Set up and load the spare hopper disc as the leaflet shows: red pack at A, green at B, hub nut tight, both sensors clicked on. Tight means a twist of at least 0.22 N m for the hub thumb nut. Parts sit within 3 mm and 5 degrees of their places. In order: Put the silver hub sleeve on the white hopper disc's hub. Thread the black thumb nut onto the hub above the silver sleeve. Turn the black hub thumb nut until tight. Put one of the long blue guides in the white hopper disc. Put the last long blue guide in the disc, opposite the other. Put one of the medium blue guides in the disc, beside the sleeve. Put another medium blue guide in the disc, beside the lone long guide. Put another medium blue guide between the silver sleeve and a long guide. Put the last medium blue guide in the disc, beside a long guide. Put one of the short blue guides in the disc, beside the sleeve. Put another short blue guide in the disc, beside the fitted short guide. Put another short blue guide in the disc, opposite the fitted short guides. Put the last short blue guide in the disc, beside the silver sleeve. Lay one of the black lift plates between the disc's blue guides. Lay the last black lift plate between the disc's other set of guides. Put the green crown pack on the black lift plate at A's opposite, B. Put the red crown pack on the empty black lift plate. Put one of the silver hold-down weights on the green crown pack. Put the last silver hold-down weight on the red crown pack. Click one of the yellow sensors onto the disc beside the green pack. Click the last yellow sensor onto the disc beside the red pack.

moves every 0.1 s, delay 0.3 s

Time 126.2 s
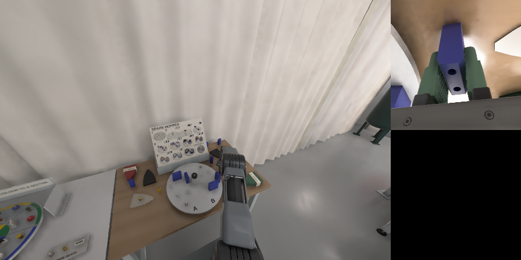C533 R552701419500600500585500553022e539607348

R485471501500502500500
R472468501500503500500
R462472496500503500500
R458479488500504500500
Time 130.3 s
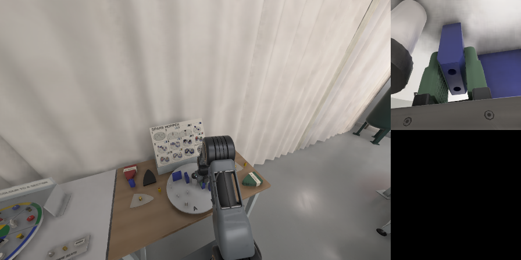C533 R512691385500600500592500538022e518574335

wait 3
R499500501501500500515
R499500501501500500512
hold
hold
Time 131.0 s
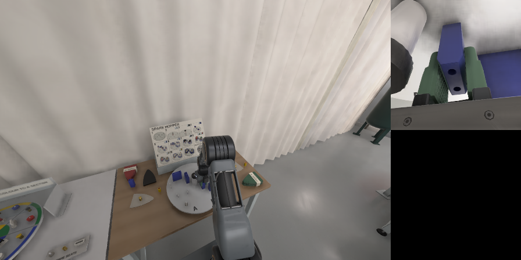C533 R512691385500600500592500538022e518574334

hold
hold
R500494499
R501484500
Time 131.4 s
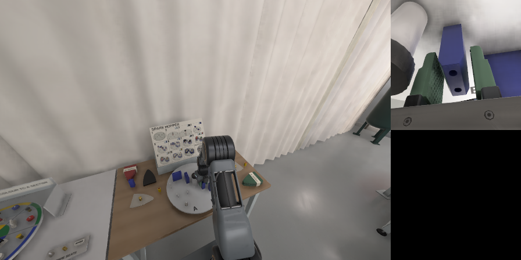C533 R511691385500600501592500538034e518574334

R503473501
R506463502
R518467505500502501527
R536483511502505501500
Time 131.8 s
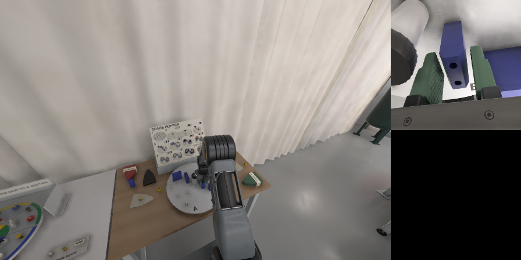C533 R512688385500600501592500538034e518571332

R548496516503507501500
R551503517503507501500
R550505517503507501500
R550506518504507501500
